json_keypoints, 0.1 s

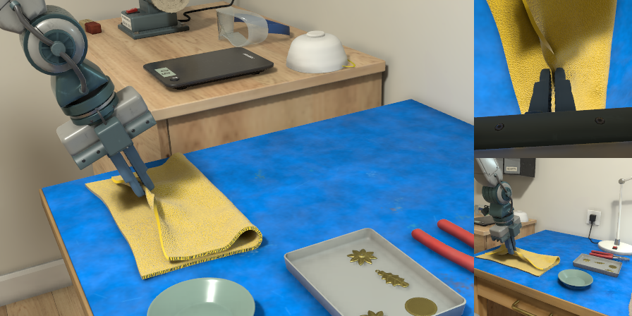R 419 -18 48, 35 1 -94, 94 -1 35, 4. Camera 240 -791 428, 35 84 -41, 91 -41 -7
{"arm": {"points": [377.0, -18.8, 160.4, 408.0, -18.0, 43.9, 430.5, -18.3, 52.4]}}

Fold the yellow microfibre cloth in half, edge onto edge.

{"arm": {"points": [364.6, -18.5, 158.1, 382.1, -18.1, 38.8, 404.9, -18.2, 44.5]}}
